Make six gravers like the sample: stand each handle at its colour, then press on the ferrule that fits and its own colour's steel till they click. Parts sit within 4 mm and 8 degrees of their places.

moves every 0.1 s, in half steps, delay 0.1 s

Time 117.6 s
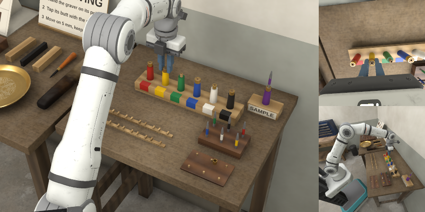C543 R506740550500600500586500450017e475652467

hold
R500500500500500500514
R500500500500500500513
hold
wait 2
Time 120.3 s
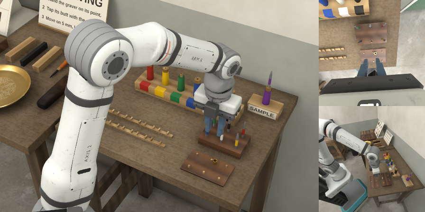C543 R538735475500600500586500450023e475630423

R506588488
R500574497500500500495
R501548502
R500522500
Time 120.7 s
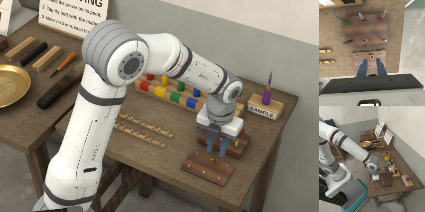C543 R540751472500600500587500450021e483633428

hold
hold
hold
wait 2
R500512500
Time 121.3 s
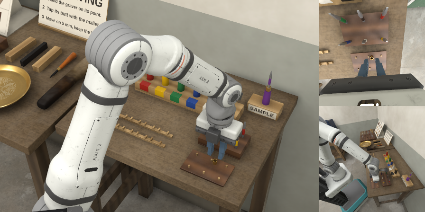C543 R539752472500600500587500450021e483634428

R498522501
R498530501
R500528500
R500522500
